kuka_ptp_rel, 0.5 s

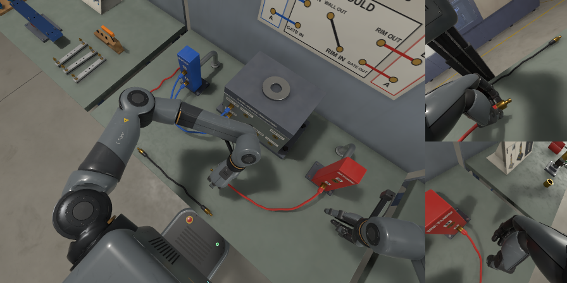R joints 108 95 -117 111 -82 68 -62, 485 -280 195, 7 54 -84, 9 -84 -54, 31, tips 17 23 123, 26 71 125, 6 71 125, -13 40 66. L joints 70 45 -84 93 -76 94 59, 383 88 72, 9 11 -99, 99 -7 9, 11, tips 16 -34 123, 25 -62 125, 6 -61 124, -13 -42 57. Torso joints 715. Base. Camera 250 6 871, 27 21 -94, 63 -78 0

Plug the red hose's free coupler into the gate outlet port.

R: PTP_REL {A1 -0.03, A2 -0.05, A3 -0.01, A4 -0.08, A5 0.03, A6 -0.03, A7 -0.05}
R: GRIP(30.8)
L: PTP_REL {A1 5.74, A2 -2.23, A3 -1.30, A4 4.94, A5 -13.12, A6 -1.71, A7 -17.18}
L: GRIP(0.6)
L: SET_ring({ring_x -0.2, ring_y -0.9, ring_z -0.8})
